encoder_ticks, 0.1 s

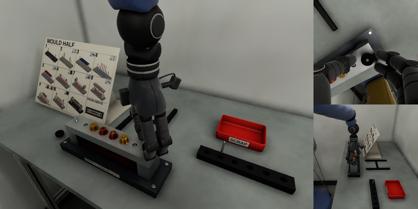R joints 131 45 -126 131 -69 18 -65, 583 -248 127, 0 0 -100, -58 -82 0, 38, tips 0 -31 177, 15 30 178, -15 30 178. Torso joints 605. Base. Camera 319 -420 435, 74 40 -54, 47 -88 -1
3542,2564,617,3537,1265,2252,1310,38,0,-31,177,15,30,178,-15,30,178,605,0,0,2048

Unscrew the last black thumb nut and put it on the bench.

3538,2567,624,3535,1259,2253,1585,38,0,-31,177,15,29,178,-15,30,178,605,0,0,2048
